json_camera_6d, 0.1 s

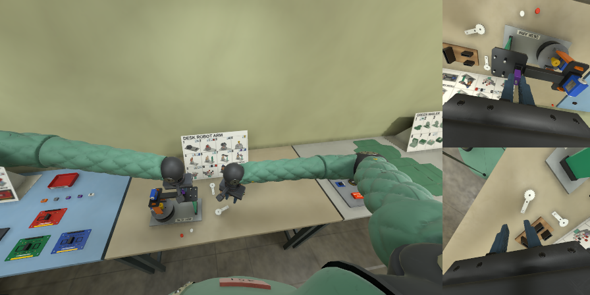R 49 256 741, 0 72 69, -89 -32 33, 32. L -177 193 688, -2 56 83, -100 7 -7, 11. Base. Camera 844, 0 -72 -69
{"right": {"position": [0.049, 0.256, 0.741], "rotation": [-0.462, 0.611, -0.643, -0.887, -0.321, 0.332], "gripper": 0.032}, "left": {"position": [-0.177, 0.193, 0.688], "rotation": [0.095, 0.824, -0.558, -0.995, 0.065, -0.073], "gripper": 0.011}, "base": [0.000, 0.000, 0.000]}

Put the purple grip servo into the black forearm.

{"right": {"position": [0.049, 0.256, 0.741], "rotation": [-0.462, 0.611, -0.643, -0.887, -0.322, 0.332], "gripper": 0.032}, "left": {"position": [-0.179, 0.197, 0.690], "rotation": [0.104, 0.823, -0.559, -0.994, 0.071, -0.079], "gripper": 0.000}, "base": [0.000, 0.000, 0.000]}
